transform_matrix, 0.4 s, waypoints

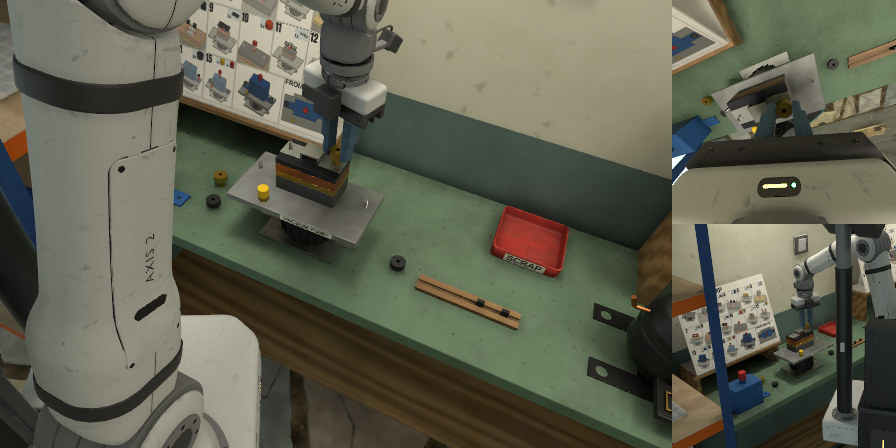R 287 391 197, 0 0 -100, 71 -70 0, 23. Base. Camera 206 -188 648, 11 68 -72, 99 -8 8
matrix: 0.703 0.711 -0.001 0.287 0.711 -0.703 -0.002 0.391 -0.002 0.001 -1.000 0.197; gripper: 0.023
base: 0.000 0.000 0.000

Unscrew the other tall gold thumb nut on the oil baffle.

matrix: 0.683 0.730 -0.001 0.287 0.730 -0.683 -0.002 0.391 -0.002 0.001 -1.000 0.197; gripper: 0.038
